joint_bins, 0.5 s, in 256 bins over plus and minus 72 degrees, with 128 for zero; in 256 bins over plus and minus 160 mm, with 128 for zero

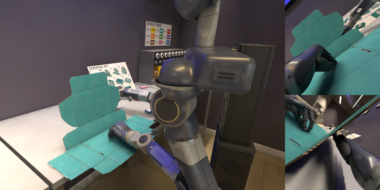R joints 43 48 -53 57 106 -86 -87, 533 -154 896, 5 53 -85, 8 84 53, 30, tips 55 104 74, 27 143 97, 4 154 102, -18 145 97, -40 122 85. L joints -9 -22 -30 111 -67 -15 57, 395 -46 892, 65 -30 -70, -63 29 -72, 0, tips 12 -50 122, 22 -47 125, 3 -52 127, -13 -47 122, -28 -49 110. Torso joints 580. Base. Camera 10 665 1368, 32 -90 -31, -94 -35 4

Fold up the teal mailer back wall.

128 126 126 132 125 129 130 77 127 128 128 128 128 128 128 128 128 128 128 128 128 128 128 128 128 128 128 128 128 128 0 128 128 128 128 128 128 128 128 128 128 128 128 128 128 128 128 128 128 128
